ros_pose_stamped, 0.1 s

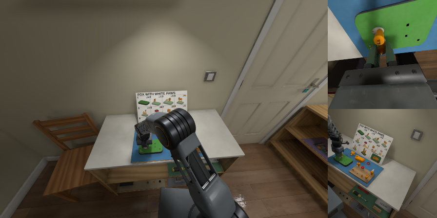R 421 319 76, 1 2 -100, 14 -99 -2, 18. Base. Camera 24 172 761, 75 4 -66, 6 -100 0
pose: {position: {x: 0.4209, y: 0.3189, z: 0.0761}, orientation: {x: -0.997, y: -0.072, z: -0.006, w: 0.009}}
gripper: {position: 0.0182}
base: {forward: 0.0000, left: 0.0000, turn_left: 0.000}

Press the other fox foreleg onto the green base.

pose: {position: {x: 0.4208, y: 0.3190, z: 0.0760}, orientation: {x: -0.997, y: -0.072, z: -0.007, w: 0.009}}
gripper: {position: 0.0322}
base: {forward: 0.0001, left: 0.0000, turn_left: 0.000}
